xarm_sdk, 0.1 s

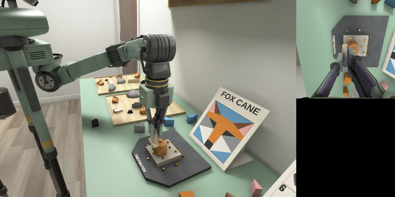R 329 -589 993, 0 0 -100, 94 -33 0, 8. Base. Camera 11 -869 1311, 64 62 -45, 71 -71 2
arm.set_servo_cartesian([328.7, -589.0, 992.5, -180.0, -0.1, 70.6])
arm.set_gripper_position(60)
base.move(0.0, 0.0, 0.0)

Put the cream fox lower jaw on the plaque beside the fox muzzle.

arm.set_servo_cartesian([328.7, -589.0, 991.5, -179.9, -0.2, 70.6])
arm.set_gripper_position(0)
base.move(-0.1, 0.0, 0.0)
